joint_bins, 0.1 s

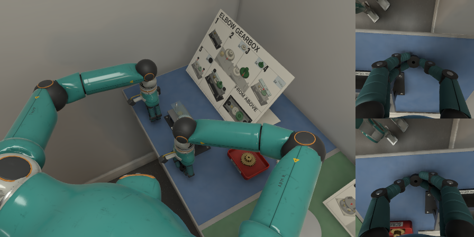R joints 92 36 -87 110 -101 75 -135, 365 -15 20, 0 2 -100, 65 76 1, 18, tips 0 -18 145, 12 16 146, -12 18 146. L joints 74 46 -61 81 -106 87 98, 536 182 19, -1 0 -100, 65 76 0, 17, tips 0 17 145, 12 -17 146, -12 -18 146. Torso joints 464. Base. Camera -32 -160 895, 54 22 -81, 37 -93 -1

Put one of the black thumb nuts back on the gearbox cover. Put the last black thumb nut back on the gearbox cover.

128 128 128 128 128 128 128 5 128 128 128 128 128 128 128 128 128 128 128 128 128 128 128 128 5 128 128 128 128 128 128 128 128 128 128 128 128 128
